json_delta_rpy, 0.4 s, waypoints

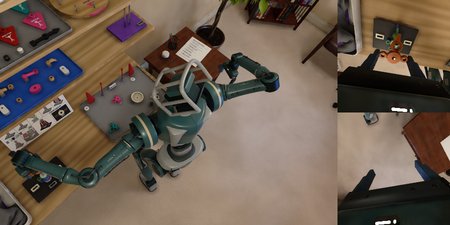R 169 -518 226, 0 0 -100, 99 -17 0, 110. L 196 736 214, 0 0 -100, 25 -97 0, 74. Base. Camera -331 508 1553, 31 -36 -88, -54 -83 15

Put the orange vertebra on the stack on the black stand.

{"right": {"position": {"x": 0.0, "y": 0.1, "z": 0.1}}, "left": {"position": {"x": 0.7, "y": -0.8, "z": -4.6}, "grip": 0.59}, "base": {"forward": -0.1, "left": 0.1, "turn_left": 0.0}}
